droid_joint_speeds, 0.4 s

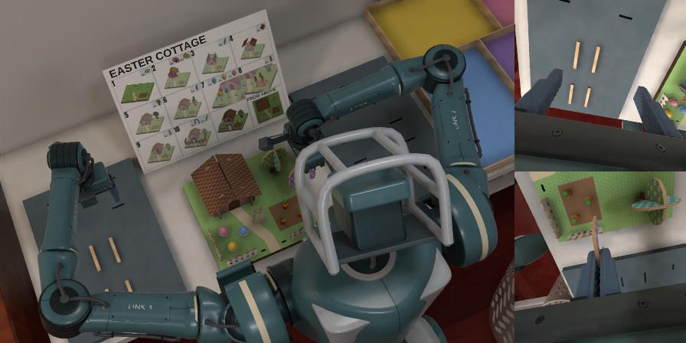R joints 99 25 -94 114 -83 87 -2, 363 -46 173, 1 -1 -100, 100 1 1, 3. L joints 127 68 -125 93 -77 89 21, 451 419 217, 0 0 -100, 1 -100 0, 90. Torso joints 380. Base. Camera -334 317 1614, 45 -16 -88, -41 -91 -4

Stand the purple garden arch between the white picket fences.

[-0.04, -0.63, 0.03, -0.02, -0.02, -0.07, 0.61, 1.00, 0.00, 0.00, 0.00, 0.00, 0.00, 0.00, 0.00, 0.18, 0.000, 0.000, 0.000, 0.000]
